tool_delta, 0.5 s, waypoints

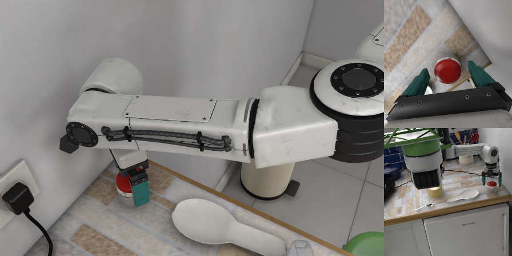R -116 566 422, 0 100 0, -47 0 88, 94. Camera 618, 0 71 70, 100 0 0

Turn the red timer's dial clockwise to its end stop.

R499499425500500500500
